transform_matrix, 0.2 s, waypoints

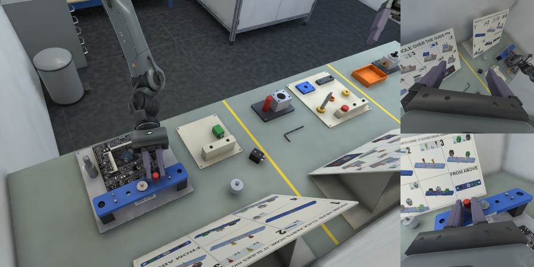R 312 -442 957, 89 -40 -22, -41 -91 1, 23. L 495 107 1239, 32 -68 -66, -84 -53 14, 94. Base. Camera 618 -595 1563, -45 43 -79, 62 78 7
right matrix: 0.203 -0.409 0.890 0.312 -0.085 -0.912 -0.400 -0.442 0.976 0.005 -0.220 0.957; gripper: 0.023
left matrix: 0.449 -0.835 0.318 0.495 -0.506 -0.531 -0.680 0.107 0.737 0.145 -0.661 1.239; gripper: 0.094
base: 0.000 0.000 0.000

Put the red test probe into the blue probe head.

right matrix: 0.222 -0.409 0.885 0.318 -0.092 -0.913 -0.399 -0.447 0.971 0.007 -0.241 0.972
left matrix: 0.449 -0.835 0.317 0.495 -0.505 -0.530 -0.680 0.107 0.737 0.145 -0.660 1.239
